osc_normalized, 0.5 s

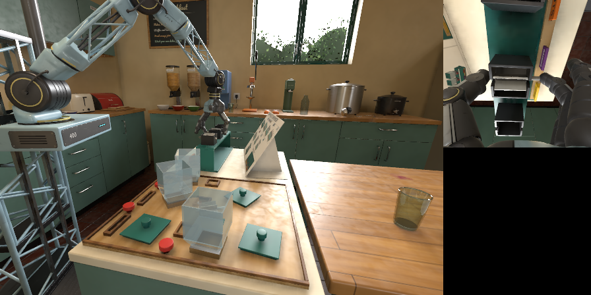R 687 335 166, -1 2 -100, -96 29 2, 88, tips 0 -60 176, 30 94 177, 0 51 178, -30 106 172. Base. Camera 651 -780 394, 7 96 -28, 100 -7 1

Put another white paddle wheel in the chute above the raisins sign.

[0.000, 0.000, 0.000, 0.000, 0.000, 0.000, -0.21, 0.000, -0.072, -0.001, 0.000, 0.000, 0.000, 0.000, 0.095, 0.007, 0.000, -0.014, 0.005, 0.000, 0.000, 0.000]
